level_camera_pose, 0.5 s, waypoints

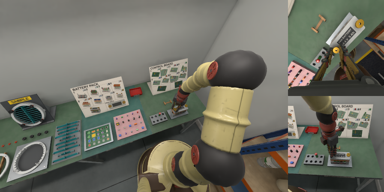R 268 815 415, 0 100 0, 87 0 -48, 23. Base. Camera 938, 0 83 56, 100 0 0
R567704354500600500587500452023 B500500500

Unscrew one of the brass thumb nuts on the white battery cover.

R567703354500600500588500453013
